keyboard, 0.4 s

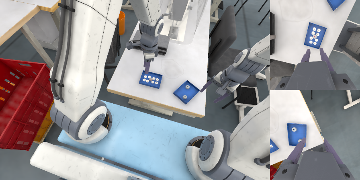R 357 552 266, 0 100 1, 66 1 -75, 65. L 57 528 407, -1 100 0, 10 0 -100, 34. Camera 642, 0 88 47, 100 0 0

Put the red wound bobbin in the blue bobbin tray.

R> d45 r29 s31 z15 L> d25 f32 w1 e16
